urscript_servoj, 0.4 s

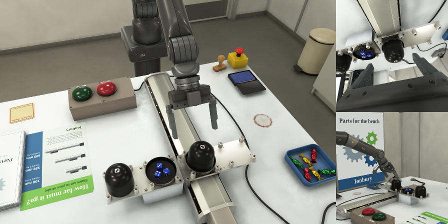R joints 6 40 2 75 3 30 -7, 854 -57 180, 57 0 -82, 0 100 0, 110. Camera 1300 -279 757, -67 21 -72, 30 95 0
servoj([0.1059, 0.6964, 0.0366, 1.3119, 0.0473, 0.5302, -0.1190])
rq_move(0)

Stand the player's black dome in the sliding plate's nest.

servoj([0.0953, 0.7153, 0.0334, 1.2944, 0.0445, 0.5286, -0.1108])
